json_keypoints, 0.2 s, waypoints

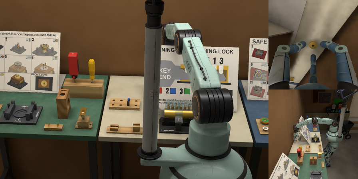R 687 142 43, 3 0 -100, 100 -6 3, 46, tips 0 -31 146, 27 16 147, -27 16 147. Base. Camera -1268 193 1163, 85 5 -53, 7 -100 1
{"arm": {"points": [684.2, 142.2, 162.7, 654.3, 144.2, 41.8, 720.5, 140.4, 43.6], "thumb": [0.0, -31.4, 146.4], "index": [26.7, 15.7, 146.6], "middle": [-26.9, 15.7, 146.5]}, "base": [0.0, 0.0, 0.000]}

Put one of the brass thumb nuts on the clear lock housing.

{"arm": {"points": [683.4, 142.1, 153.6, 654.9, 144.1, 32.6, 720.0, 140.5, 34.8], "thumb": [0.0, -31.2, 146.3], "index": [26.9, 15.8, 146.6], "middle": [-27.0, 15.7, 146.4]}, "base": [0.1, -0.2, 0.000]}
